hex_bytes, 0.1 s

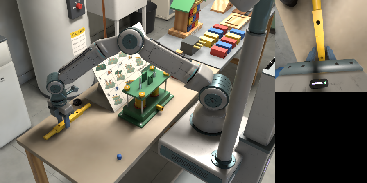R -331 950 990, 0 100 1, 81 0 -59, 36. Base. Camera 965, 0 61 79, 100 0 0

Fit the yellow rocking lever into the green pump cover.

7FA803802800800800B85800800800
